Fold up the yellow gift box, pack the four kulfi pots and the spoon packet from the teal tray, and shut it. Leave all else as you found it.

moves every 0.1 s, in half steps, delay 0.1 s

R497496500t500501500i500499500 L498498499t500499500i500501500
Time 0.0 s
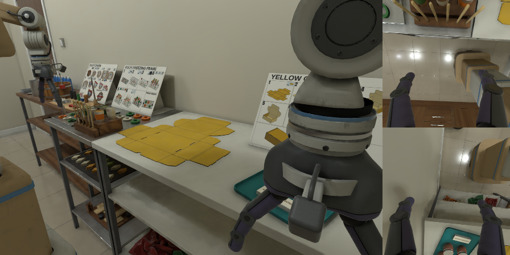C519 R525556293500600499418500557126t500426646i500574647e503435280 L354549481500600500582500442126t500575646i500426647e308458467

R496494512503500500500t500503501i500496501 L497498500500474500500t500495500i500505500e503492502
R494488530506502499500t500507502i500490503 L497498500500432500500t500494500i500506500
R492478558508504499500t500504501i500494502 L496498499500402500500t500488500i500512500
R487470586511506498500t500512503i500482504 L497498498500392500500t500494501i500502501e500496500
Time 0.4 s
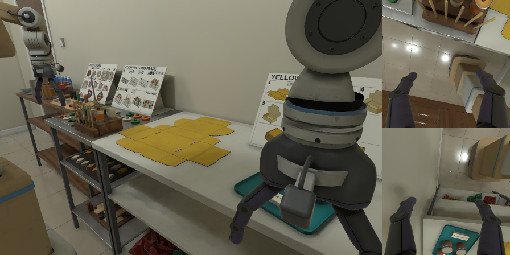C519 R525555297500600502419499558120t500430648i500567649e503435281 L354549481500600500595500470120t500569646i500432647e308458467

R485466602514506498500t500501499i500502498 L496498499500392500500t500491502i500515503
R486466605516506499500t500507501i500489501 L498498499500394500500t500500499i500505499
R484466603516506499500t500498497i500506496 L498498499500394500500t500494499i500507499e506498502
R484464606516508499500t500500499i500501499 L497498498502392501500t500494499i500506498
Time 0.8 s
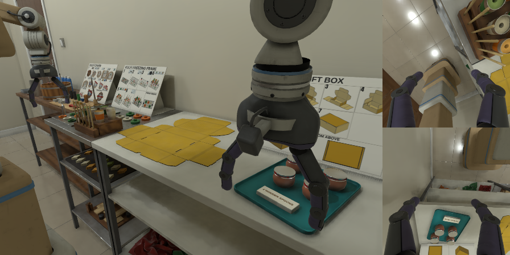C519 R522549319502599511421495561105t500437648i500559650e503434281 L354549480500600500589500546101t500561647i500443648e308458467

R483462605516508499500t500510500i500487500 L498496499502394501500t500491499i500509499e506498502
R483462605516508499500t500503499i500499498 L500498497500392500500t500492500i500510500
R483464601516506499500t500501499i500501498e490648498 L498498499500394500500t500493500i500512500e504496501
R483464601517506497500t500503499i500499499e497628529 L496498499500394500500t500494500i500512500
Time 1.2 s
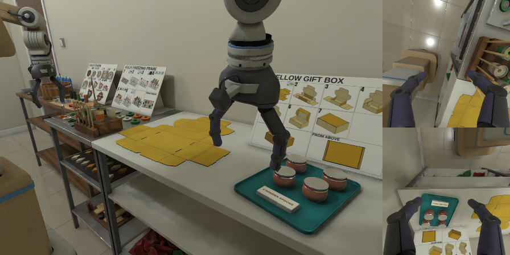C519 R519541342504597522425489565096t500442647i500555648e503447279 L355549481499600500531500595081t500550646i500453647e309458467

R482466607515506496500t500514501i500483501e512582560 L507492505500418497500t500494500i500512500
R480468608514506498500t500504500i500493500e520552570 L521484512500452493500t500493500i500511500
R482466609514506498500t500510500i500483499e523528575 L539474525500472486500t500492500i500505500
R482466607516506499500t500494499i500504499e522514574 L556462534500474478500t500489500i500504500
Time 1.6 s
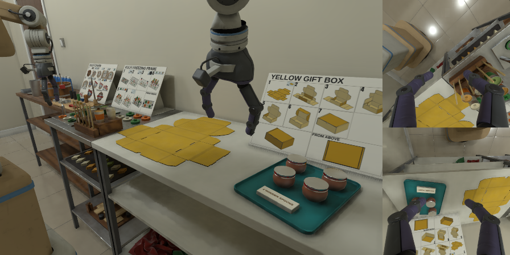C519 R516535365507594532427483567081t500449647i500546648e504467288 L358547483503600501480500598059t500542646i500467647e309457467

R483466605517506497500t500497499e519506574 L565456540503472475500t500497500i500506499
R484468606517506497500t500500499i500506499e517502577 L566452539503470475500t500487498i500523494
R486466607517508497500e514496581 L567452540501468474500t500495499i500507499
R484466606516508499500e512488584 L567454540502468472500t500484497i500514496
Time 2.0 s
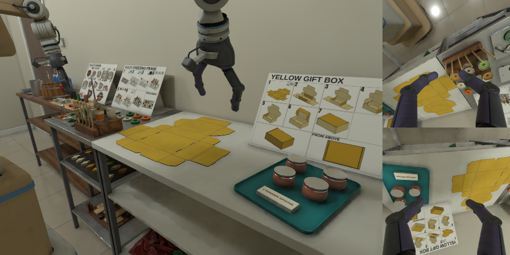C519 R513528388510590542430477568082t500449646i500548647e508468303 L372538492519598504460504592033t500530645i500480644e311455468

R486464605516506499500t500504500i500496500e507490581 L567454540502470472500t500502501i500488503
R488462604517506497500t500511500i500486500e500498580 L569452541502468472500
R486462605517508497500t500506500i500492500 L570452539503468475500
R484462606517508497500t500516498i500476496 L570452539503468475500
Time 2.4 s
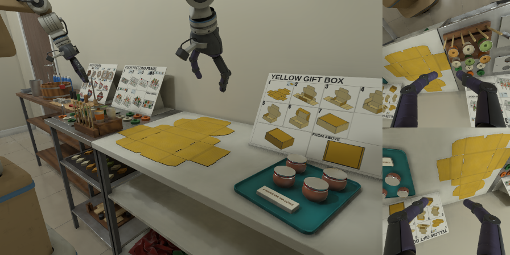C519 R511521411514585551433470568066t500458646i500540647e510467320 L388528501536593511442513580040t500529646i500473646e314455469

R483464605515506496500t500502500i500497500 L569452538502468472500
R483466605515506496500t500501501i500503501 L566454539502468472500
R483466608517508497500t500497501 L566454539504468473500i500499500
R483468605517508497500t500501500i500501500 L566452539503470475500e539496503
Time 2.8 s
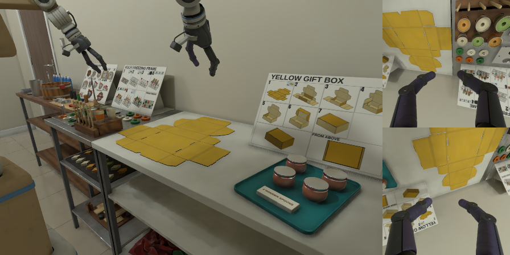C519 R507514434518579558436464568055t500463646i500535646e506467338 L403519510549585522428524565044t500531646i500470647e319455469

R484470603517508497500t500503499i500494499 L570452539501470474500
R486468605517508497500t500507499i500487498 L572452540502468472500
R485468602517508497500t500505499i500494499 L570458536504468473500
R481466604517506497500t500514497i500483496 L571458535504468473500
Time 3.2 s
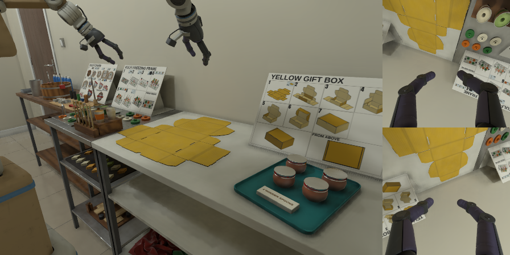C519 R505508457522572565439458567044t500467645i500528645e499465354 L418509520557574535421538548044t500531646i500470647e327455470

R484470586515506496500t500501501i500504502 L561464528503472478500
R491476562512504496500i500506502 L545470519503478482500
R496486534508502499500 L526480508502488490500
R498492510 L512490501
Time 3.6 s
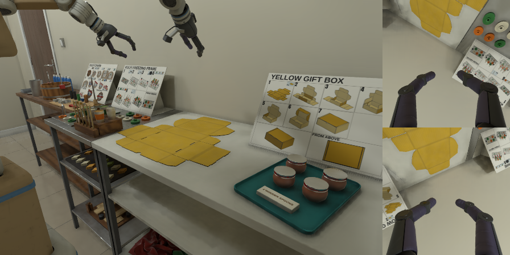C519 R502503475526566571441453565041t500470646i500528646e489462367 L429503526560566546420549534044t500531646i500470647e336456469

Rt500499500
L499496494
hold
hold
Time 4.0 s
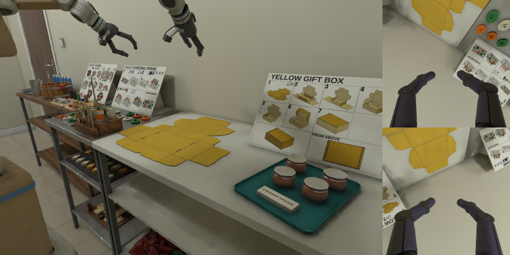C519 R502502476526565571441452565044t500469646i500530647e488461368 L430502526560565547420549534044t500531646i500470647e337456469

hold
hold
R499496492 L497494493
hold
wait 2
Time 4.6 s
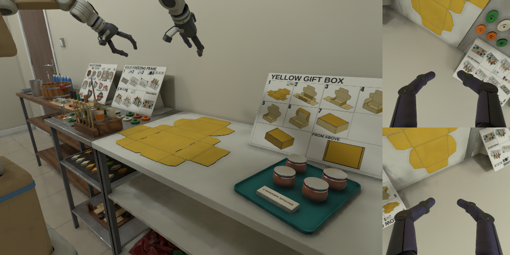C519 R502502475526565571441452565044t500469646i500530647e489462367 L430502526560565547420549534044t500531646i500470647e337456469

R498496496 B499499497
B497494485
L500494493 B495489471
B494486465
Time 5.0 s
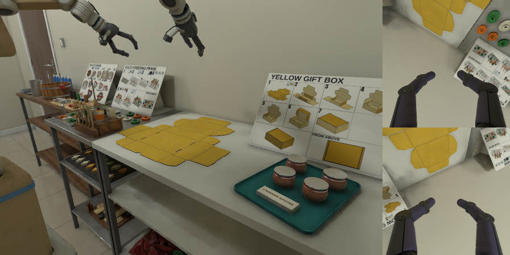C519 R504502473527565571442453566044t500469646i500530647e489462365 L433502525561565546421550535044t500531646i500470647e339456468

B495489473
L498498496500498500500
hold
hold
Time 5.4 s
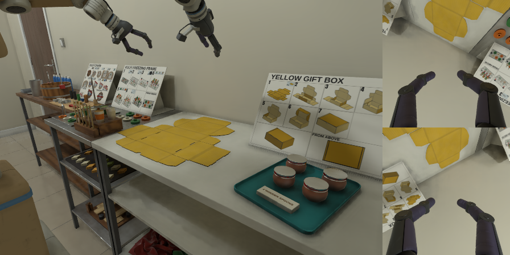C519 R516502457532565569447452570044t500469646i500530647e492462353 L449501515563565542423549541044t500531646i500470647e350456467

L495498501
hold
hold
hold
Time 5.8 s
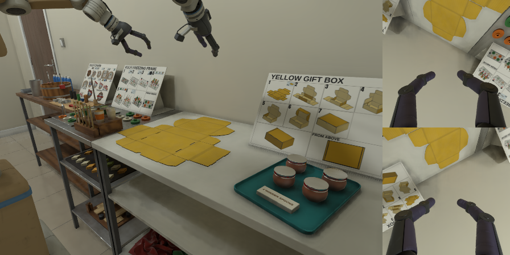C519 R515502459532565569447452570044t500469646i500530647e492462353 L448502516564565542423549540044t500531646i500470647e350456467

hold
hold
hold
hold
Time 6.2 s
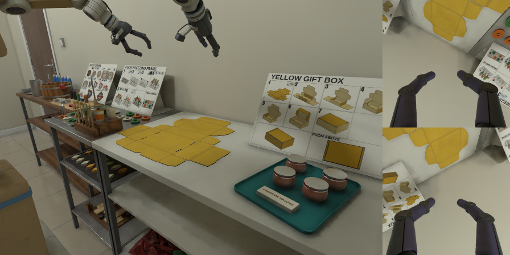C519 R515502459532565569447452570044t500469646i500530647e492462353 L448502516564565542423549540044t500531646i500470647e350456467

E512490
E531472
E547458
E545460
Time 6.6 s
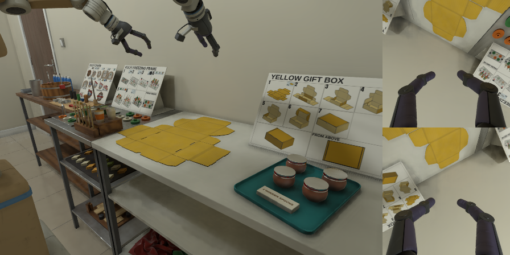C519 R515502459532565569447452570044t500469646i500530647e492462353 L448502516564565542423549541044t500531646i500470647e350456467

hold
hold
L498496496
hold
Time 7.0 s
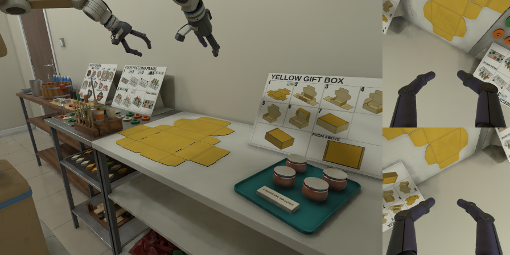C519 R515502459532565569447452570044t500469646i500530647e492462353 L448502516564565542423549540044t500531646i500470647e350456467

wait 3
R498498496 L498498496
R498506496e495512506 L498506496e511514496
R498516496e493526505 L498514496e510530495
R498526496e493536505 L498524496e510540495
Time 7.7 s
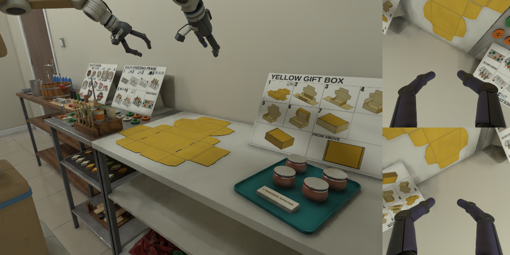C519 R515503459532565569447452570044t500469646i500530647e492463353 L448502516564565542423549540044t500531646i500470647e350457467

R498532496e493542505 L498532496e510546495
R500542494e493546505 L498542496e510552495
R500546494e495548503 L500548494e510554495
R498544496e493548505 L500544497e510550495
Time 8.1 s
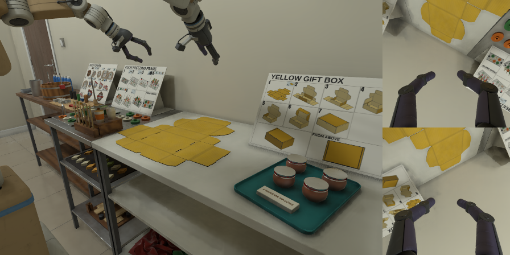C519 R515511459532565569447452570044t500469646i500530647e491472353 L448510516564565542423549540044t500531646i500470647e350467467

R498536496e495542506 L500534497e510544498
R498536496e495544506 L498536496e510546498
R500540494e496546505 L498540496e508550497
R498540496e495544506 L500540494e508548497
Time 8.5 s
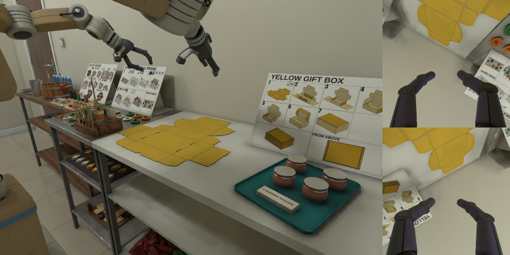C519 R515520459532565569447452570044t500469646i500530647e491482353 L448520516564565542423549541044t500531646i500470647e351477466

R498538496e495542506 L498538496e510544498
R498538496e495542506 L498536496e510544498
R498534496e496540505 L498534496e510542498
R498534496e498540506 L498536496e510542498
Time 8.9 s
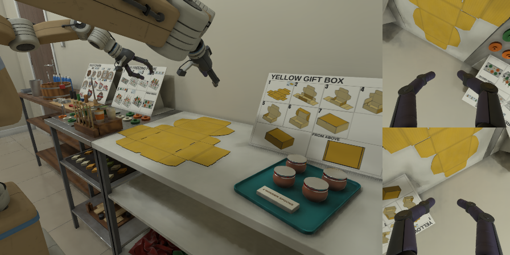C519 R515529459532565569447452570044t500469646i500530647e491492353 L448528516563565542423549541044t500531646i500470647e351487466

R498540496e498542506 L498540496e508546499
R498544496e496548507 L500542497e510550498
R500542497e495548506 L500542497e510548498
R498540496e495544506 L498540496e508546499
